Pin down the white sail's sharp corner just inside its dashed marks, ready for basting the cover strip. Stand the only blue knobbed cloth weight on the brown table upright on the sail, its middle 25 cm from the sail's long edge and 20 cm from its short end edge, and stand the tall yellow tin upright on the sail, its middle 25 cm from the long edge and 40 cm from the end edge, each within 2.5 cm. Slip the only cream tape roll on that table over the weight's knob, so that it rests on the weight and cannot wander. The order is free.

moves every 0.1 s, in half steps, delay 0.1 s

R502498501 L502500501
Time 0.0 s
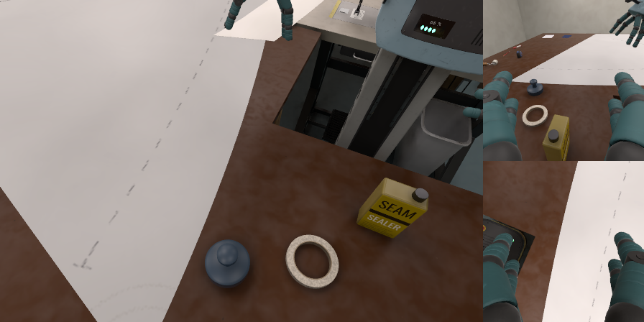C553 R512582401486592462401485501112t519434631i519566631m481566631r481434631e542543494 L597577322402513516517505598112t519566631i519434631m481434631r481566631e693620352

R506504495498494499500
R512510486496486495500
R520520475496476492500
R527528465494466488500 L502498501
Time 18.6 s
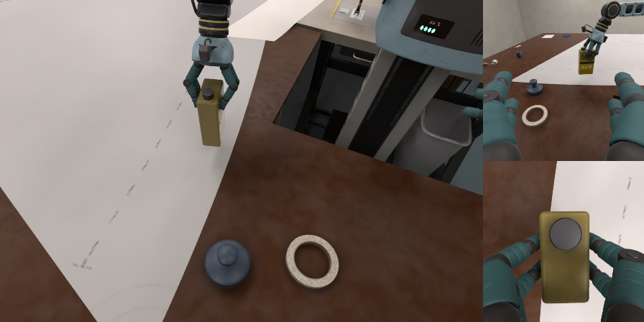C553 R485609374494592461401501517038t519474630i519528631m481528631r481474631e510558468 L597576322402513516517505598112t519566631i519434631m481434631r481566631e693620352

R396498570502546501500
R395498568501546503500
R395498568501548503500
R396498567501548503500
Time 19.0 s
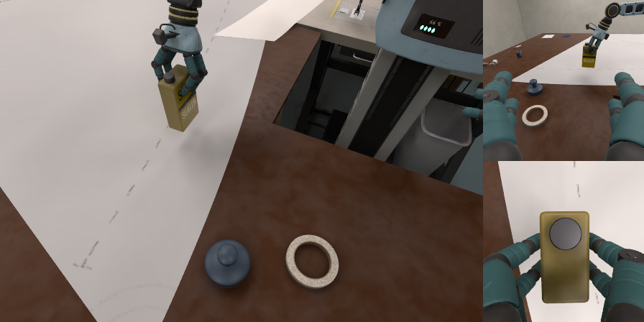C553 R465610386483592465411501545038t519474630i519528631m481528631r481474631e513556472 L597577322402513516517505598112t519566631i519434631m481434631r481566631e693620352

R401502566502546501500
R414522558502540501500
R433542544501532503500
R459554528501520503500
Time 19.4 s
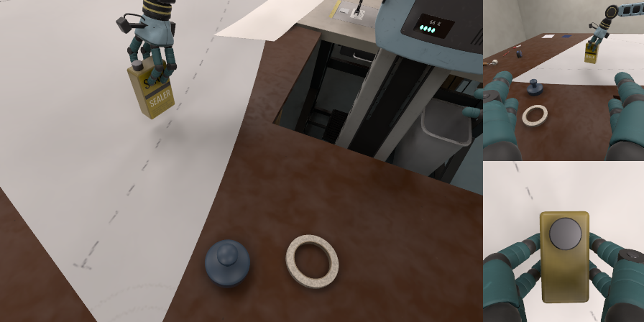C553 R447613398475592471426501567038t519474630i519528631m481528631r481474631e512556471 L597577322402513516517505598112t519566631i519434631m481434631r481566631e693620352

R481552514
R498542506
R504528501
R504514501
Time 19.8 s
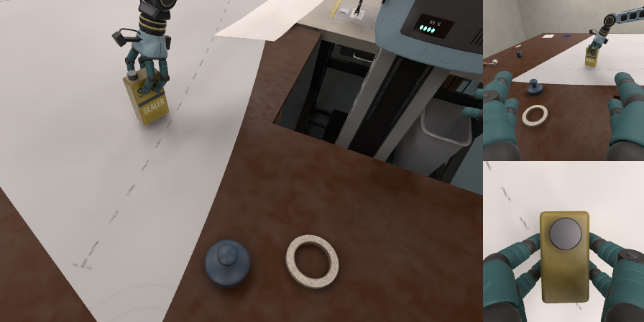C553 R442622401472592473431500572038t519474630i519528631m481528631r481474631e511557469 L597577322402513516517505598112t519566631i519434631m481434631r481566631e693620352

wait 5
R504496501
hold
hold
R504498501t500522493i500463483m500462483r500536484
Rt500512498i500474491m500475492r500524492
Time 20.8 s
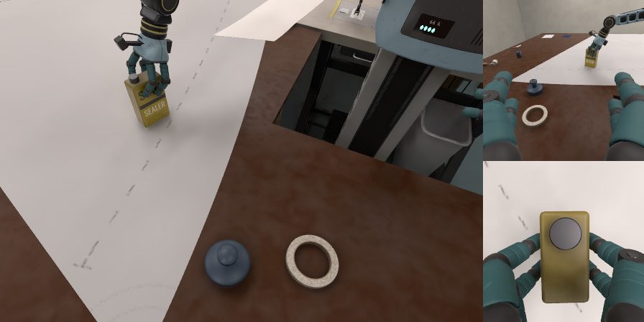C553 R442624400472592473430500572038t519474630i519528631m481528631r481474631e511557469 L597577322402513516517505598112t519566631i519434631m481434631r481566631e693620352

Rt500482504i500506503m500506503r500492504
Rt500455497i500547495m500547495r500453496
Rt500438484i500559487m500559487r500441487
Rt500454482i500556480m500555480r500445480
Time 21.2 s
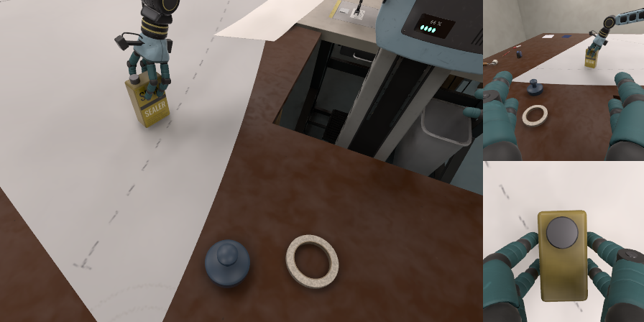C553 R443624400472592473430500572066t519455634i519538634m481538634r481462634e511557469 L597577322402513516517505598112t519566631i519434631m481434631r481566631e693620352

Rt500476485i500532482m500532482r500468482
Rt500490491i500515488m500515488r500485488
Rm500506494
R503494502
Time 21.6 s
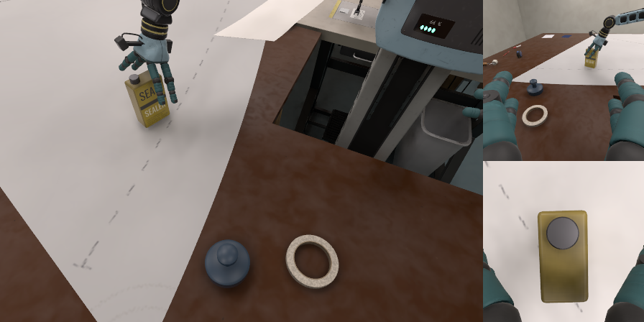C553 R443624400472592473430500572112t519408615i519592615m481592615r481408616e511557469 L597577322402513516517505598112t519566631i519434631m481434631r481566631e693620352

R507478507
R515456513
R525426520e520490531
R536406522t500507505i500493505m500493504r500507505
